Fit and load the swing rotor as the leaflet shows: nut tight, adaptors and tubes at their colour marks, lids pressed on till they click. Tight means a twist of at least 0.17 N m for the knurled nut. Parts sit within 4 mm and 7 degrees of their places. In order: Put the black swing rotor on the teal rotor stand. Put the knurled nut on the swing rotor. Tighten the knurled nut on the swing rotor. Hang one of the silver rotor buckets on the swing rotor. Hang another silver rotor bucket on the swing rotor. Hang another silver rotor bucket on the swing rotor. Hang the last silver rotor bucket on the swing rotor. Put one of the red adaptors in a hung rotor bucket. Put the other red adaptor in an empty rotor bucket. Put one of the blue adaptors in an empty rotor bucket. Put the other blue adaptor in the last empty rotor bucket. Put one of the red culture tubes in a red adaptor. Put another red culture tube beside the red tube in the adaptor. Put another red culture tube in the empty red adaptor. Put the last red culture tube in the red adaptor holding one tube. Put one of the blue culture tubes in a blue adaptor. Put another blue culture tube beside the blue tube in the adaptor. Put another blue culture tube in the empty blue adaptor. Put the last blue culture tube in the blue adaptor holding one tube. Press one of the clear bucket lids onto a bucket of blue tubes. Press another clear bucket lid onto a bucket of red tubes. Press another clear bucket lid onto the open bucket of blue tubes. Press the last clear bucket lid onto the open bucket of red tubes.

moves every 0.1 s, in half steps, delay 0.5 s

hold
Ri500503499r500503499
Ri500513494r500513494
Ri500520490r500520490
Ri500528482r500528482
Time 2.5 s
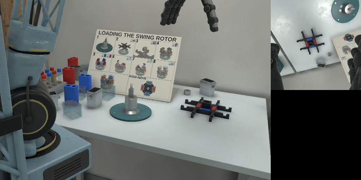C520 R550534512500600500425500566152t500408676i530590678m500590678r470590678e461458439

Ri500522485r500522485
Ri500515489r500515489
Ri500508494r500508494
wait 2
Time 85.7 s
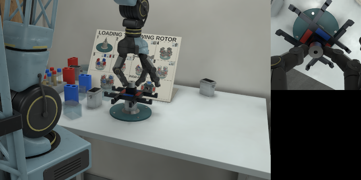C520 R501594524500600500599500510026t500474676i530598675m500524678r470596676e449457446

R500500500500572500500
R500500500500572500500
R500500500500572500500
R500500500500572500500
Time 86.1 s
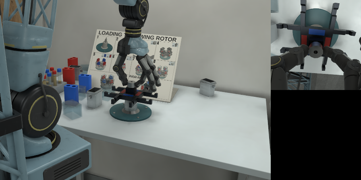C520 R501594524500600500590500457027t500474676i530598675m500524678r470596676e449457447

R500500500500572500500
R500500500500572500500
R500500500500558500500
R501500499500530500500
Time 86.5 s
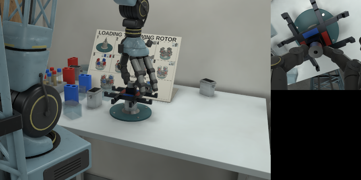C520 R501594524500600500555500417026t500474676i530598675m500523678r470596676e448457447

hold
hold
R500500500500500500500t500505498m500493498r500499501
Rt500502499m500497499r500499500
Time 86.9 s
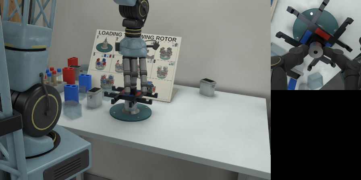C520 R501594524500600500505500400027t500474676i530598675m500523678r470596676e448457447

Rt500499500m500501500r500500499
Rr500501500
Rt500499500m500501500r500501500
Rt500499500m500501500
Rt500497500m500503500
Rt500494500i500508496m500505500r500508496
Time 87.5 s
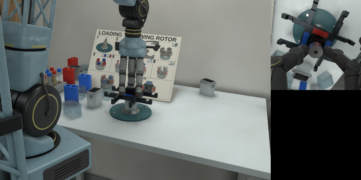C520 R501594524500600500497500400029t500472676i530598675m500525678r470595675e448457447

Rt500496500i500515491r500517490
Ri500514491r500519489
Ri500511493r500518488
Ri500511492r500513490
Ri500511491r500509493
Ri500509492r500506495
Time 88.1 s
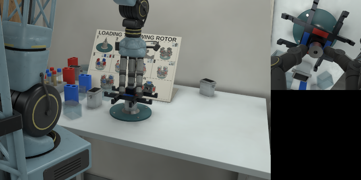C520 R501594524500600500497500400038t500468676i530605672m500529678r470603673e448457447

hold
hold
hold
hold
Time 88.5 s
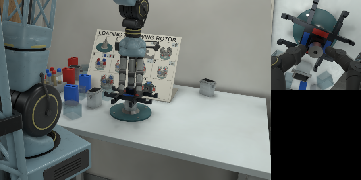C520 R501594524500600500497500400039t500467676i530619662m500530678r470621660e448457447

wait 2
R500500500500488500500
R500500500500464500500
R500500500500446500500
R501500499500440500500
R500500500500438500500
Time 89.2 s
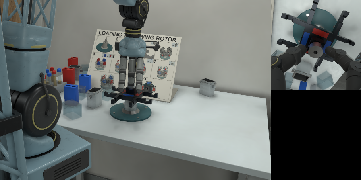C520 R501594524500600500497500400039t500467676i530624657m500530678r470625657e448457447

R500500500500438500500
R501498499500438500500
R500498500500440500500
R499500501500440500500
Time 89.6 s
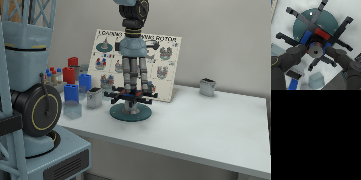C520 R501595524500600500526500403039t500467676i530624657m500530678r470625657e448457447

R500500500500438500500
R501500499500438500500
R499500499500440500500
R500500500500440500500
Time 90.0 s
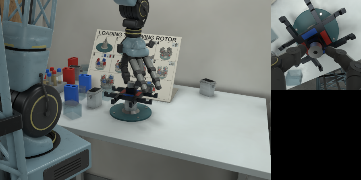C520 R501594524500600500567500426039t500467676i530624657m500530678r470625657e449457447

R500500500500440500500
R500500500500440500500
R500500500500438500500
R500500500500438500500
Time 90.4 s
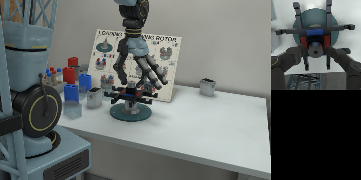C520 R501594524500600500593500464039t500467676i530624657m500530678r470625657e449457447

R500500500500440500500
R499500499500440500500
R499500499500440500500
R500498500500438500500
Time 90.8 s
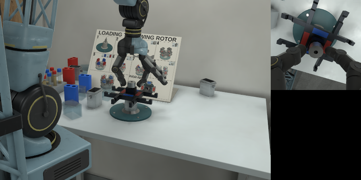C520 R501595524500600500600500509039t500467676i530624657m500530678r470625657e450457447

R500500500499438501500
R501500499499440501500
R500500500500440500500
R500500500500440500500
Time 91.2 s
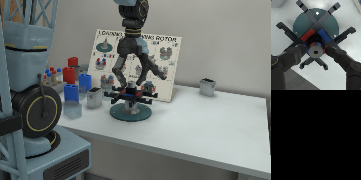C520 R501595524500600500585500553039t500467676i530624657m500530678r470625657e450457446

R500500500500438500500
R501500501500438500500
R501498499500452500500
R500500500500476500500
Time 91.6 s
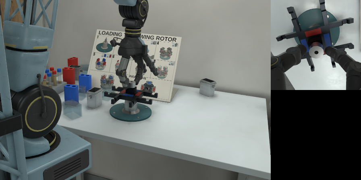C520 R501595524500600499552501585039t500467676i530624657m500530678r470625657e451457446

R500500500
hold
hold
hold
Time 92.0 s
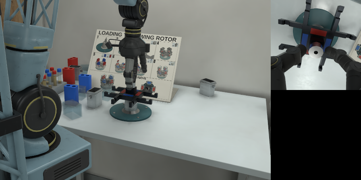C520 R501594524500600499509501600039t500467676i530624657m500530678r470625657e451457446

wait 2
Rt500504500m500496500
Rt500506500m500494500
hold
Rt500506500m500494500
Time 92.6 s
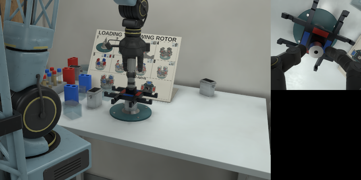C520 R501594524500600499503501600039t500467676i530624657m500530678r470625657e451457446

Rt500506500m500499500
R500500500t500501499m500498499
Rt500504499i500498502m500494498r500499501
Rt500506497i500494505m500489496r500494505
Rt500506498i500493506r500491507
Rt500506498i500492506m500490497r500492507
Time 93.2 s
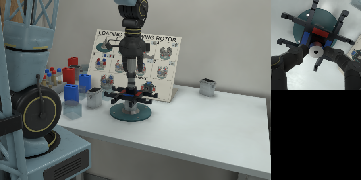C520 R501594524500600499503501600028t500474676i530624657m500525679r470625657e451457446

Ri500492506r500492506
Ri500492506r500492506
Ri500492505r500492506
Ri500492505r500492505
Ri500492505r500494504
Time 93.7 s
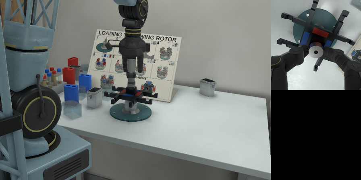C520 R501595524500600499503501600027t500474676i530619662m500524678r470618663e451457446

Ri500492505r500498501
Ri500492505r500497502
Ri500492504
hold
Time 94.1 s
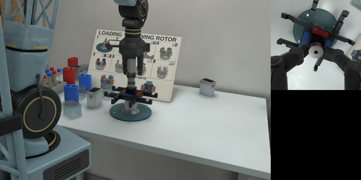C520 R501595524500600499503501600027t500474676i530609668m500524678r470610669e451457446

hold
Ri500497501r500501499
hold
hold
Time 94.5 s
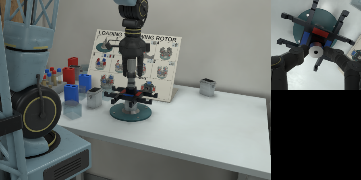C520 R501595524500600499503501600027t500474676i530600674m500524678r470605672e451457446

Rr500498501
hold
Rr500496502
hold
hold
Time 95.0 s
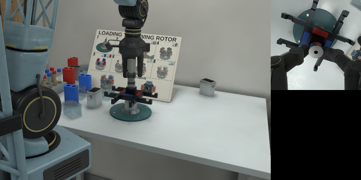C520 R501595524500600499503501600027t500474676i530594676m500524678r470604672e451457446

R500500500500512500500r500497501
R500500500500536500500
R500500500500554500500
R500500500500550500500r500497501
R500498500500526500500
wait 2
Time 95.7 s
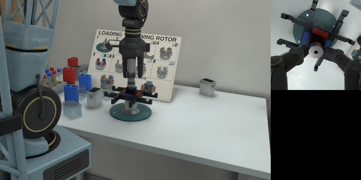C520 R501595524500600499510501600027t500474676i530594676m500524678r470599675e451457446

R500500500t500505499m500492498
Rt500502499m500497499
Rt500499500m500501500
hold
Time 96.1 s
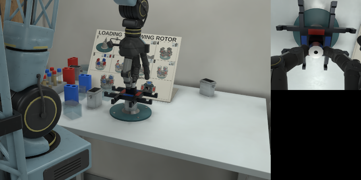C520 R501594524500600499537501593027t500474676i530594676m500524678r470595676e451457446

Rt500499500m500501500
Rt500499500m500501500
Rt500497500m500503500
Rt500495500m500504500
Ri500502499r500502499
Ri500515492r500515492
Rt500499500i500520489r500520489
Ri500518490r500520488
Ri500515490r500516489
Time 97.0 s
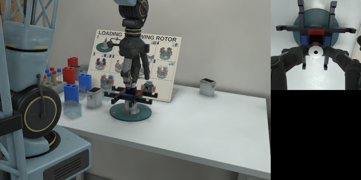C520 R501595524500600499537501593034t500470676i530594676m500528678r470595676e451457446

Ri500512491r500510491
Rr500507494
Ri500505495
hold
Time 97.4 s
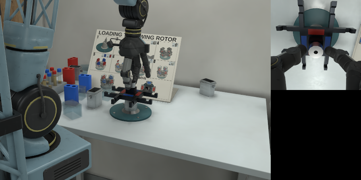C520 R501595524500600499537501593039t500468676i530612667m500530678r470613666e451457446

Ri500502498r500501499
Ri500505496
Ri500505496
hold
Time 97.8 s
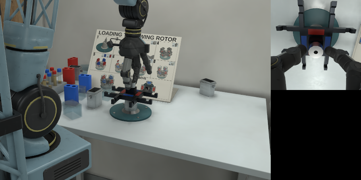C520 R501595524500600499537501593039t500468676i530623658m500530678r470624658e451457446

hold
Rt500504500m500496500
Rt500506500m500495500
Rm500495500
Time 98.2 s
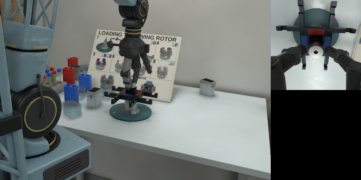C520 R501595524500600499537501593039t500468676i530624658m500530678r470625657e451457446

Rt500506500m500495500
Rt500506500m500495500
Rt500502499i500501499m500497499
Rt500506498i500499501m500491497r500496504
Rt500509496i500495504m500485494r500493506
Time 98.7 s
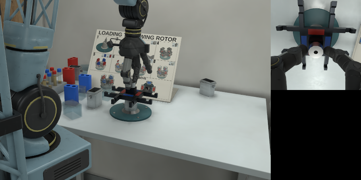C520 R501595524500600499537501593030t500472676i530623658m500526678r470625657e451457446

Rt500511496i500491507m500483494r500493506
Rt500511496i500491507m500483494r500492506
Ri500492506r500492506
Ri500492505r500492506
Ri500492505r500492505
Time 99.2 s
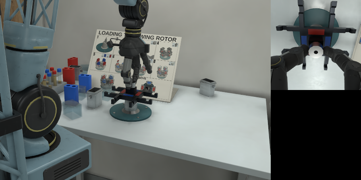C520 R501595524500600499537501593027t500474676i530622660m500524678r470622659e451457446

Ri500492505r500492505
Ri500492505r500492505
Ri500492504r500492505
Ri500495503r500492504
